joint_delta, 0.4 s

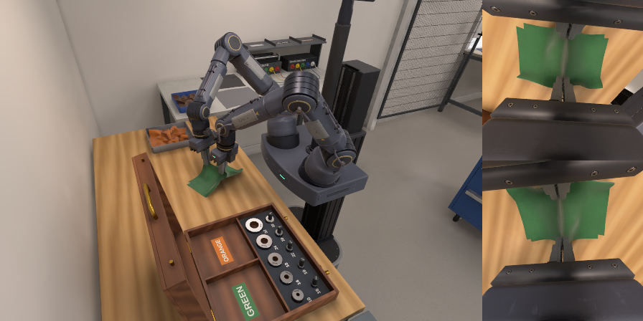R joints 1 40 20 99 -31 55 -80, 460 -93 65, -6 12 -99, 90 44 0, 2. L joints -15 42 20 104 -38 46 -4, 422 -13 65, 6 -12 -99, -90 -44 0, 2. Torso joints 485. Base. Camera 723 814 772, -34 -73 -60, -91 41 2

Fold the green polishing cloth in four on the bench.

R499491505494507515497498 L500491507496508514495499 B500500500
